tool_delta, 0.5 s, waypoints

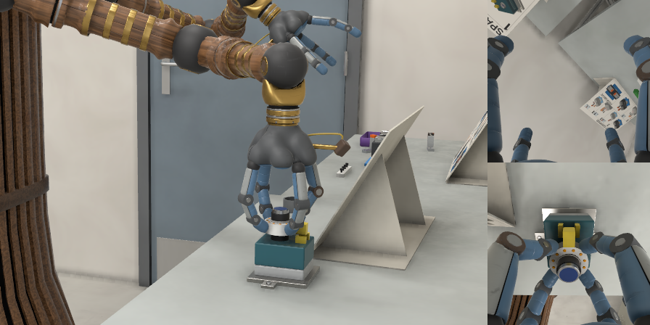R 73 389 1430, 0 100 0, -89 0 -46, 49, tips 0 -34 177, 34 0 178, 0 35 177, -34 0 178. L 216 153 2110, 76 64 -14, -62 77 15, 195, tips 0 110 179, 110 0 179, 0 -110 179, -110 0 179. Camera 1341, 0 19 98, 100 -2 0

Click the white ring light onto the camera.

R500499515500501501485t500526486i461499476m500462478r538499478 L499500500500501500500m500500500
